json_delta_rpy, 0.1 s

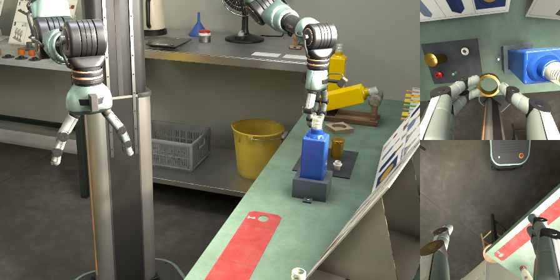R 545 -237 253, 0 0 -100, 0 100 0, 126, tips 0 -75 146, 12 74 147, -12 74 147. L 373 430 182, 0 1 -100, 59 -81 -1, 31, tips 0 23 144, 12 -25 146, -12 -24 146. Base. Camera 1629 -481 690, -85 40 -35, 42 91 1

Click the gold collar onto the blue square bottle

{"left": {"position": {"x": 9.7, "y": -8.7, "z": 17.5}, "rotation": {"roll": -0.2, "pitch": 0.4, "yaw": 1.8}, "grip": 0.13}}
